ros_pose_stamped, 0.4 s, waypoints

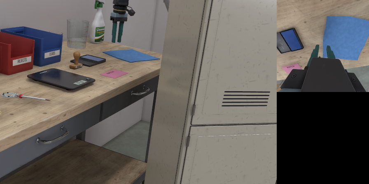R 335 -652 93, 1 0 -100, -90 -43 -1, 26. Camera 895 1232 475, -34 -89 -31, -94 31 12
pose: {position: {x: 0.3348, y: -0.6520, z: 0.0928}, orientation: {x: -0.845, y: 0.536, z: -0.002, w: 0.002}}
gripper: {position: 0.0265}

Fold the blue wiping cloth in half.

pose: {position: {x: 0.3335, y: -0.6561, z: 0.0179}, orientation: {x: -0.845, y: 0.535, z: -0.002, w: 0.003}}
